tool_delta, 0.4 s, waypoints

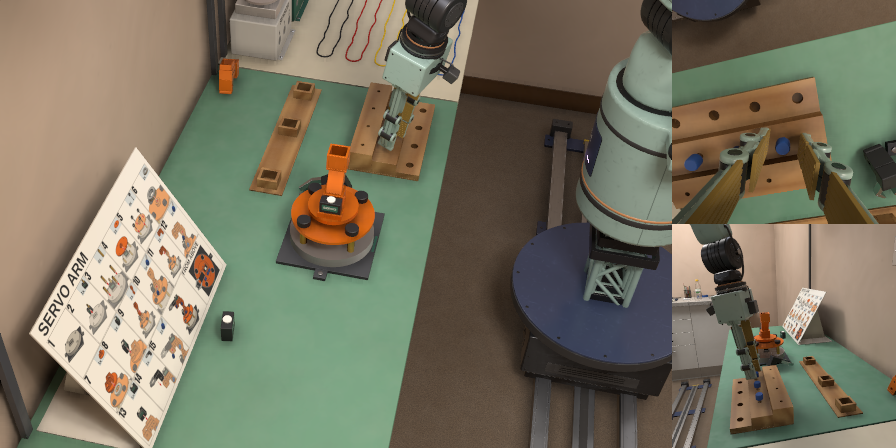R 168 1264 1548, -15 99 9, -53 0 -85, 40. Base. Camera 1339, 3 71 71, 100 -4 0

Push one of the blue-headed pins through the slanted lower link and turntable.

R500500499500500500473
